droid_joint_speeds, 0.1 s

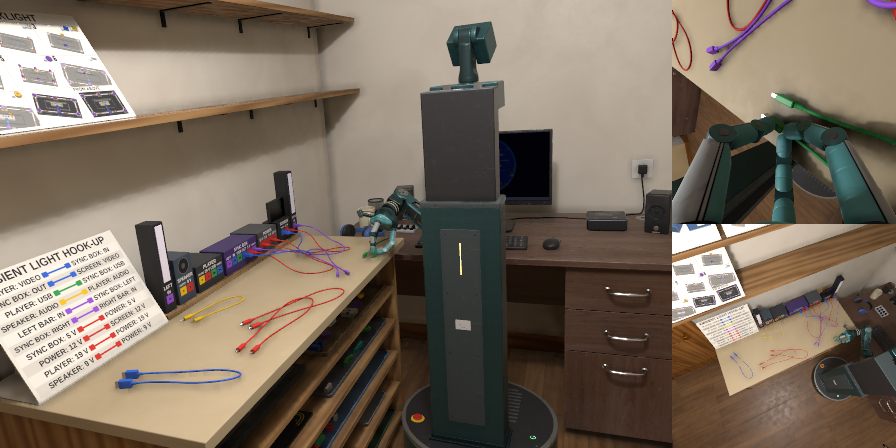R joints -69 6 115 84 -105 119, -1 331 838, -59 11 -80, 79 -14 -60, 9, tips 0 -21 153, 7 4 149, -7 4 149. Torso joints 575. Base. Camera -1754 -342 1426, 88 41 -25, 40 -91 -9

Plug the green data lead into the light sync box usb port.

[0.00, 0.00, 0.00, 0.00, 0.00, 0.00, 1.00, 0.000, 0.000, 0.000, 0.000, 0.000, 0.000, 0.010, 0.003, -0.001, 0.000, 0.000, 0.000, 0.00]
